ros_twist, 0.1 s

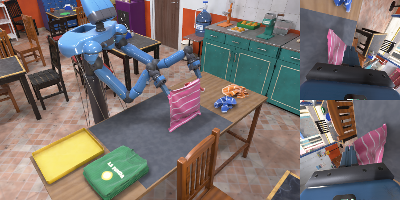R 624 -200 1124, 68 -40 -61, -53 31 -79, 2. L 799 96 1127, 51 -29 -81, 70 -41 59, 2. Base. Camera 989 -1508 1981, -30 78 -56, 94 34 -3

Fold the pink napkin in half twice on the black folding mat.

right_twist: {linear: {x: -0.088, y: 0.054, z: -0.086}, angular: {x: 0.01, y: 0.08, z: 0.00}}
right_gripper: {position: 0.001}
left_twist: {linear: {x: -0.091, y: 0.053, z: -0.078}, angular: {x: 0.02, y: 0.04, z: -0.04}}
left_gripper: {position: 0.001}
cmd_vel: {linear: {x: 0.000, y: 0.000}, angular: {z: 0.00}}
